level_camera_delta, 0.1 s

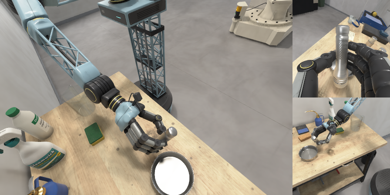R -10 428 177, 73 38 -56, -49 -27 -83, 21, tips 0 -23 176, 30 22 178, 0 22 178, -30 22 178. Camera 581, -10 76 64, 99 13 0

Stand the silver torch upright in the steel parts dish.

R506497485497508488485t500521492i500488496m500487496r500488496
